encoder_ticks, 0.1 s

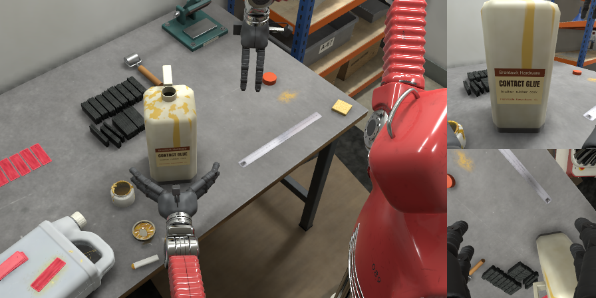R joints 25 121 -18 110 -61 82 98, 358 -522 282, 0 0 -100, 0 100 0, 126, tips 18 -74 147, 18 74 147, -18 74 147, -18 -74 147. L joints 85 4 -110 78 -106 -22 -83, 533 -274 152, 17 -99 0, -99 -17 0, 126, tips 18 101 127, 18 -102 129, -18 -102 129, -18 102 129. Torso joints 319. Camera 407 533 1206, 1 -64 -77, -100 -5 4
2333,3429,1847,3297,1356,2980,3164,126,18,-74,147,18,74,147,-18,74,147,-18,-74,147,3018,2094,801,2931,838,1792,1100,126,18,101,127,18,-102,129,-18,-102,129,-18,102,129,319

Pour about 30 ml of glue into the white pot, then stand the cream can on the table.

2334,3429,1846,3297,1356,2980,3163,126,18,-74,147,18,74,147,-18,74,147,-18,-74,147,3015,2077,797,2910,834,1788,1109,126,18,95,132,18,-95,133,-18,-95,133,-18,95,133,319
